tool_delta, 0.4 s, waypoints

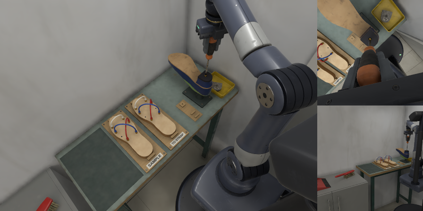R 152 556 613, 0 100 2, 97 -1 24, 29. Base. Camera 884, -6 83 55, 100 7 0

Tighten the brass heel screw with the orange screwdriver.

R501498504499498586471 B500500500
